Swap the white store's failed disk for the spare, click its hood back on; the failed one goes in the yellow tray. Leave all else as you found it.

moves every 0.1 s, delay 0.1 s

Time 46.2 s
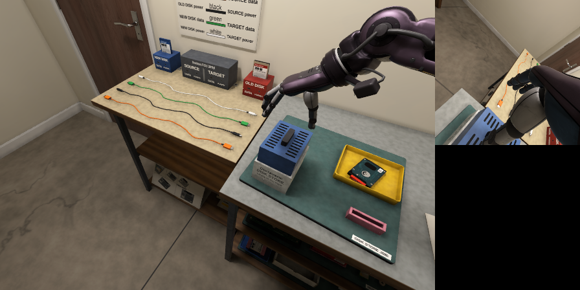C546 R534568341497600500409498541081t512490603i518587605m504589605r489590602l477587586e592527277

hold
hold
hold
hold
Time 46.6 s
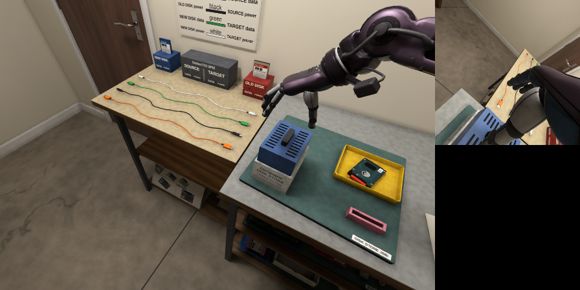C546 R534568341497600500409498541081t512490603i518587605m504589605r489590602l476588586e592527277

hold
hold
hold
hold
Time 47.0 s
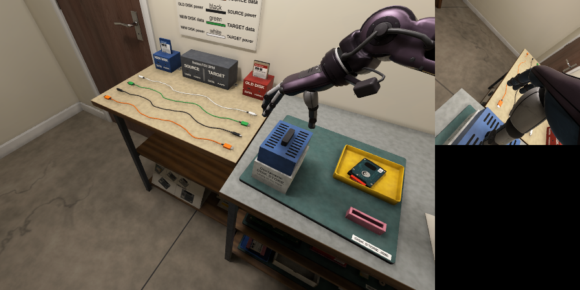C546 R534568341497600500409498541081t512490603i518587605m504589605r489590602l476588586e592527277

done
